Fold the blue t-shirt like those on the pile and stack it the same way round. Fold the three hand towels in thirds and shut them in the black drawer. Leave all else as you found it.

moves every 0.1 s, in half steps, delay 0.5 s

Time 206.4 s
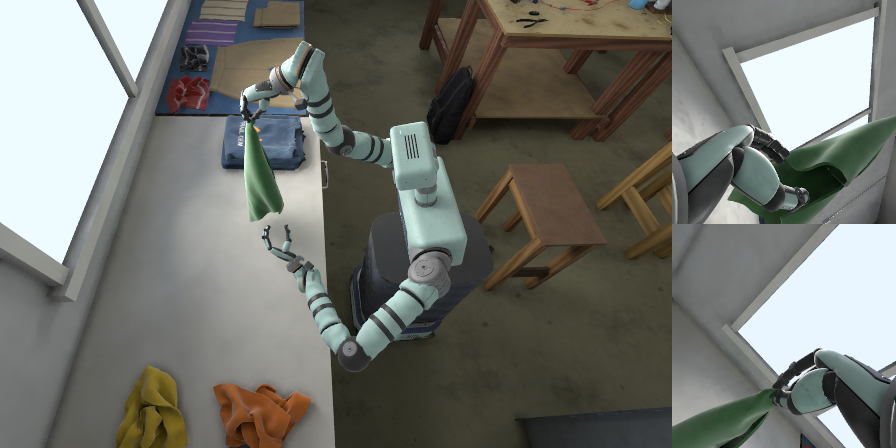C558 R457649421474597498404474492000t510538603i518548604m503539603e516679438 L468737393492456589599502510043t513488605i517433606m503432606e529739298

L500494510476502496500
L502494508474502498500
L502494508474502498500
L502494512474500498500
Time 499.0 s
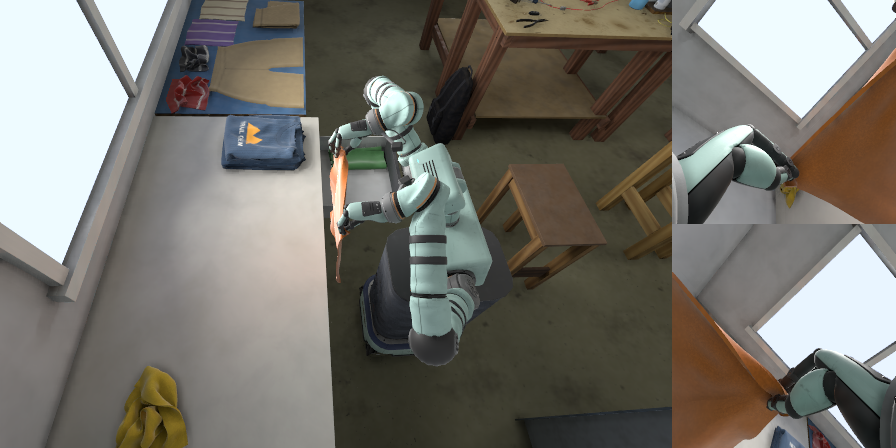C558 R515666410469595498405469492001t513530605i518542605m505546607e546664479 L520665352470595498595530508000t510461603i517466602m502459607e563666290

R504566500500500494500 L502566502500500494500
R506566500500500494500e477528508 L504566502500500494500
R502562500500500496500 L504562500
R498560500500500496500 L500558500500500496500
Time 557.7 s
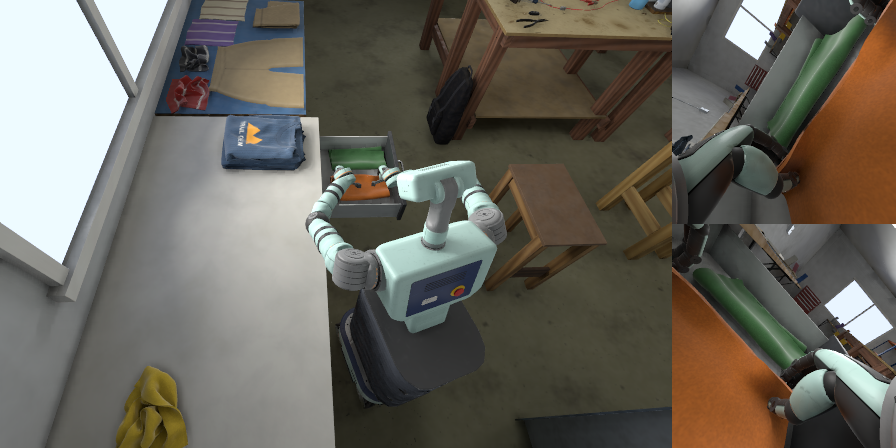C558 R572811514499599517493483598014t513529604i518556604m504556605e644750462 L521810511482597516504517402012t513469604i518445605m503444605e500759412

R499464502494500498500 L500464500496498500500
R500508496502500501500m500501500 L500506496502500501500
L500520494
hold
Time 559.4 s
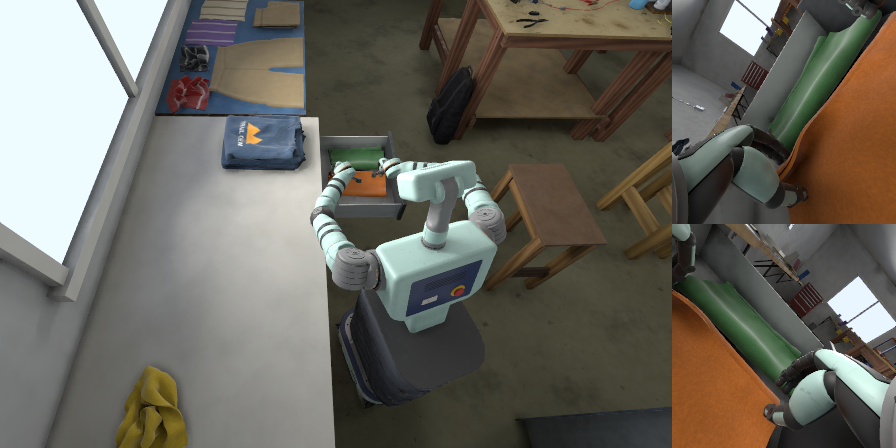C558 R572805518499599514493486599024t513521604i518558605m504558605e643746464 L520809513482598512505513401043t513488605i518432605m503432605e504756416

hold
hold
L500496496
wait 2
R500494500t500497501i500503500m500503500 L499482502
R499490502498500499500t500491501i500509500m500509500 L499470508
R500486500t500488500i500512500m500512500 L500464511
R500482500 L501460509498502499500
R500476500498500499500m500505500 L501458503
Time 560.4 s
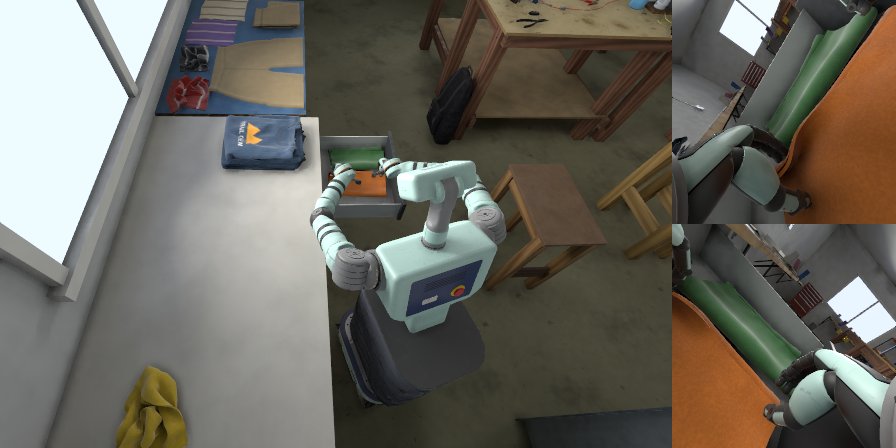C558 R572805518499599514493486599024t513521604i518558605m504558605e643746464 L520810513482598512505513401050t513492605i518429605m503429605e504757415

R501470498496500500500 L500456500498500499500
R500462494 L498454495496498500500
R499454491496500499500t500499500 L497452490
R500452489494500498500e500472506 L500452489496500499500e490478505
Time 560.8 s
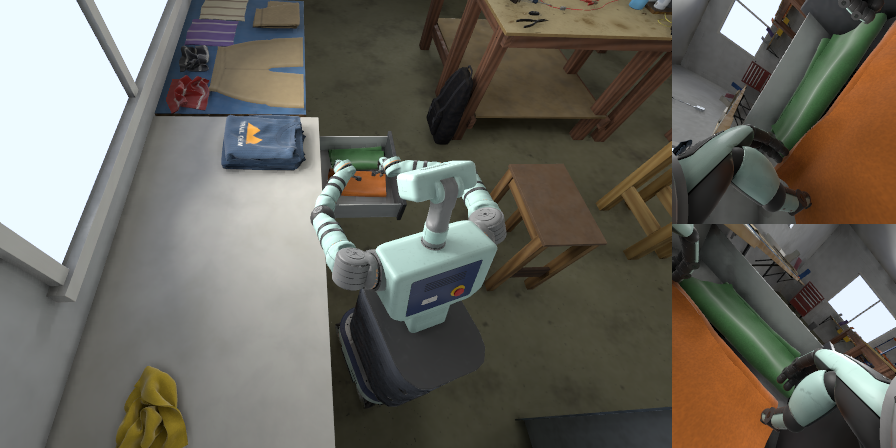C558 R572804519500599513493487599039t513514605i518566606m504566605e642745464 L520805515482598512505513401050t513492605i518429605m503429605e505754417

R500452487496500500500 L499456487494500498500
R501456485496500500500 L502458484494498498500
R502458484496500500500 L502460482497498497500
R502462482496500499500 L503462480497500497500
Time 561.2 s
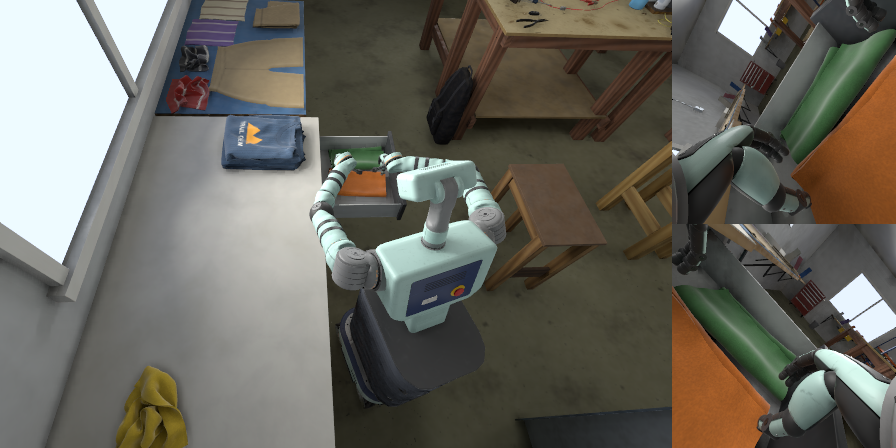C558 R572797519499599510493489599049t513509604i518570605m504570605e644741465 L520795515483598509505510401050t513492605i518429605m503429605e502750418

R503464480496500499500 L501464479495500496500
R501466479496500500500 L499468478
R499472478496500500500 L501472479496500499500
R499484485 L500482487
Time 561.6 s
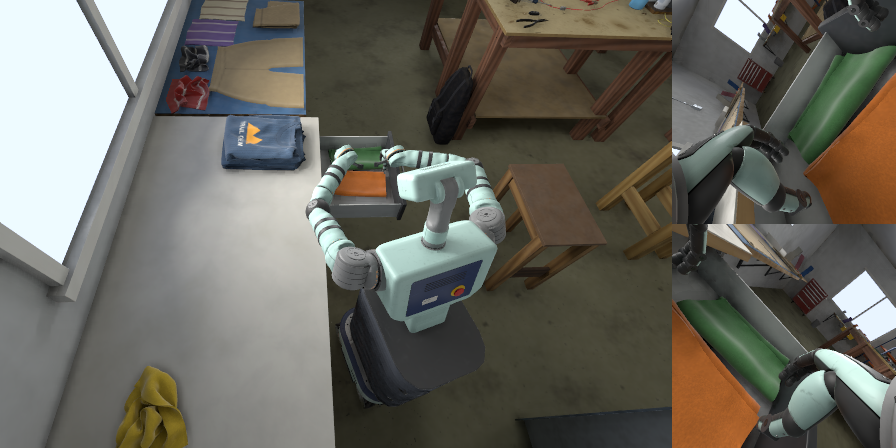C558 R572788516500600507493493600050t513508604i518570605m504570605e645736466 L520787513484598506505507400050t513492605i518429605m503429605e500747418

hold
hold
hold
R505474487503498499500t500504500i500497500m500497500 L502476494501500496500t500498500i500503500m500503500
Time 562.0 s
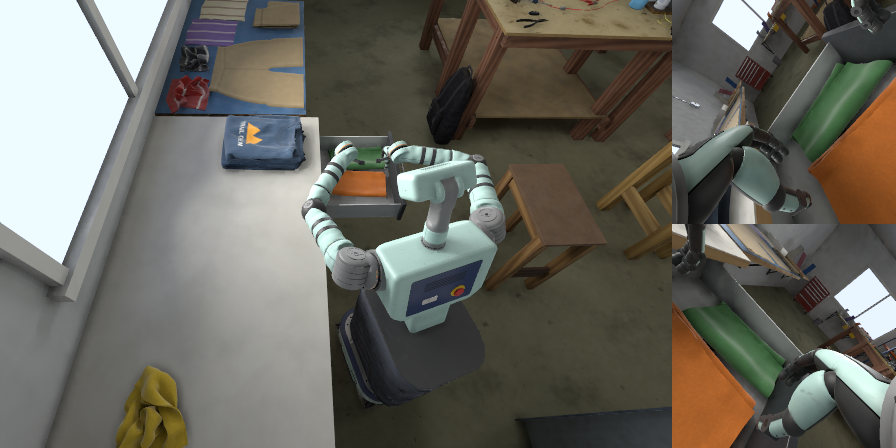C558 R573781513499600505493495600050t513508604i518570605m504570605e647733467 L521780509486599504506505400050t513492605i518429605m503429605e496746417

R511452476503494499500t500505500m500498500 L505454491502500494500t500496500m500502500
R516440469504490500500t501517498i500490499m500495499 L507442492502500494500t501484498i500510499m500505499
R518436468504490500500t500503500i500498500m500499500 L507438494504498495500t500499500i500501500m500501500
R517434470504490501500t500497500m500499500 L504434495504498495500t500502500i500499500m500501500
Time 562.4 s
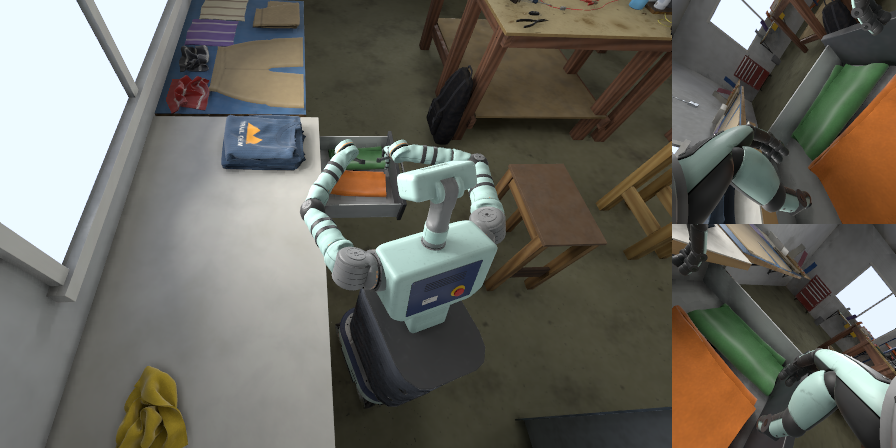C558 R572779511500600503493497600050t513508604i518570605m504570605e647732467 L521778508486599503506503400050t513492605i518429605m503429605e495746417

R518432475504490501500 L502432494503500492500
R523430479504488500500 L503430492505500493500e492468505
R526430482506484500500e536462488 L505426493508498495500
R529432485508482501500 L503426492511498493500
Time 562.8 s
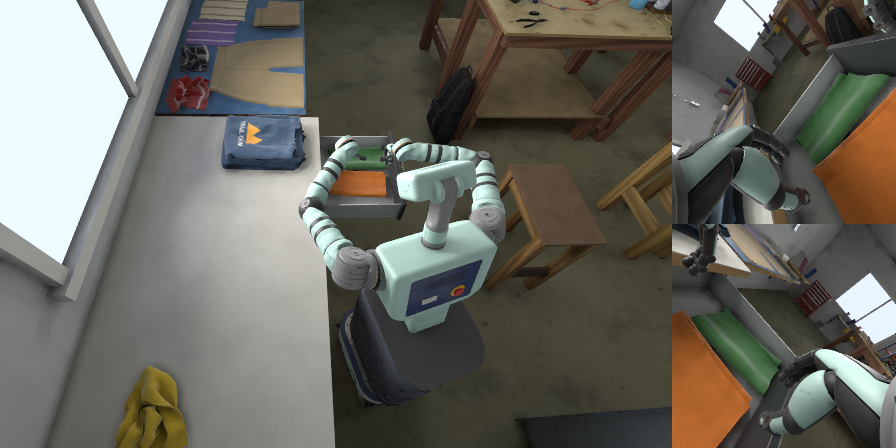C558 R575771507500600506489494599039t513515604i518566605m504568605e651727467 L522771507489599504506504400040t513486605i518434605m503432605e494743417

R530438488508484503500 L505428493511500493500
R528442493506486502500 L501434496510498495500
R524448498504488500500 L501444498508498496500
R513468499502492501500 L501466498
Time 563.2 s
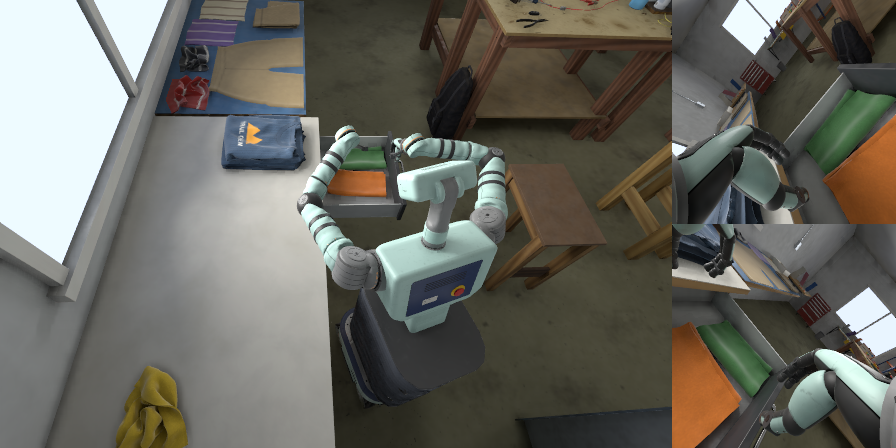C558 R579757502498600509481490598041t513513604i518566605m504567605e659720465 L523756507494600507507507401042t513487605i518433605m503433605e492737418

L499486497503500499500
hold
hold
hold
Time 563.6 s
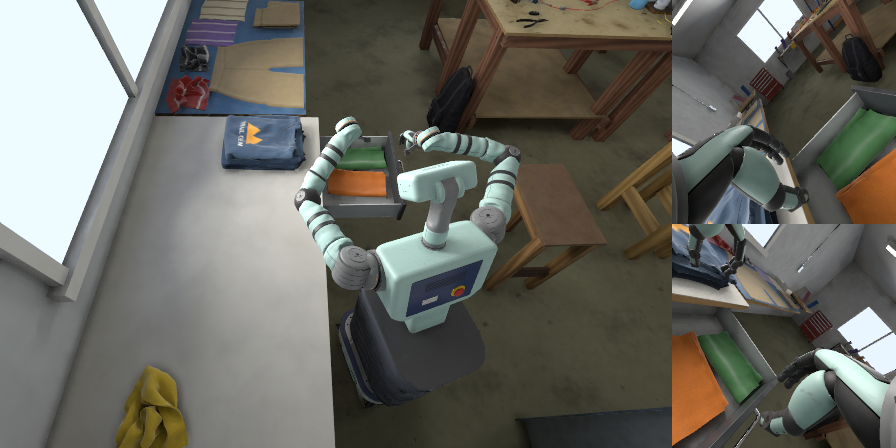C558 R585744500495599515469484594041t513512604i518566605m504567605e668713461 L523741506498599515509515402042t513488604i518433605m503433605e491732418

hold
B500500501
B500500505
R499496497 B501499512
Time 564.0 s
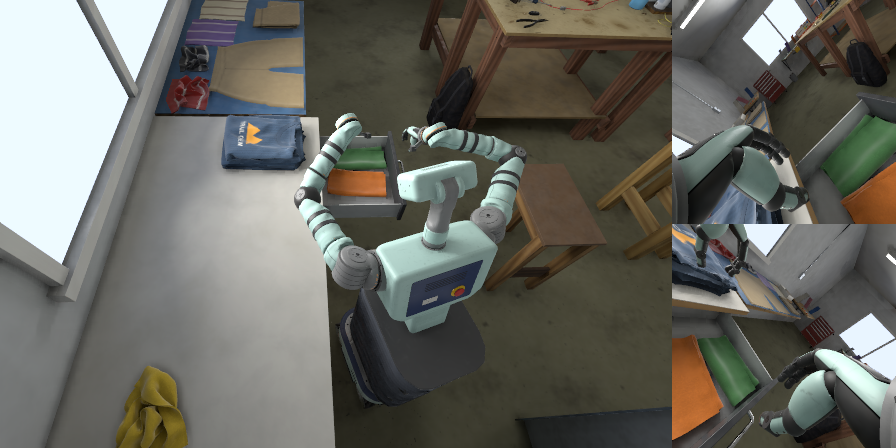C558 R587740500494599516466483593041t513512604i518566605m504567605e671712459 L523737506499599517509517402042t513488604i518433605m503433605e491730418

B502498518
B502498523
B502498529
B503498535
B504497541
